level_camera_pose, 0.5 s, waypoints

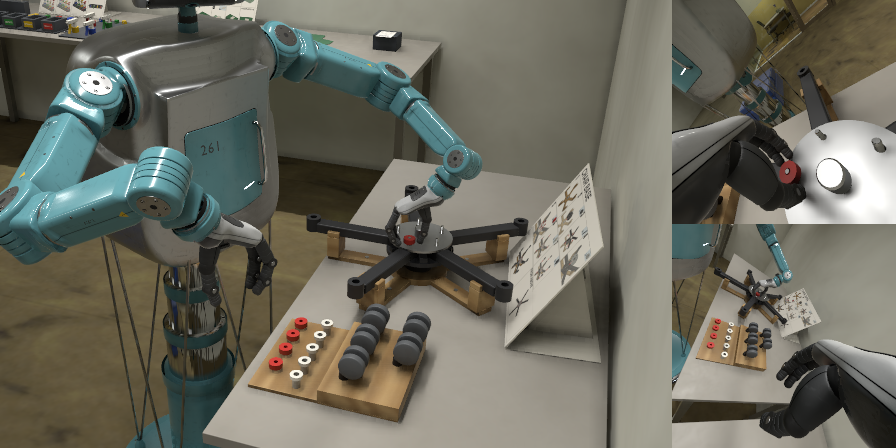R -129 572 908, 0 100 0, 78 0 62, 46, tips 15 16 125, 23 77 125, 6 77 126. L 186 832 1555, 0 100 0, 100 0 8, 36, tips 15 -21 125, 24 -72 125, 6 -72 125. Base. Camera 941, 1 46 89, 100 -2 0
R468643477500600500578500562046t500500500i500500500m500500500 L546708639500600500600500508036t500500500i500500500m500500500 B500500500

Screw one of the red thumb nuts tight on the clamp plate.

L546708638500600500538500593024t500494500i500506500m500506500
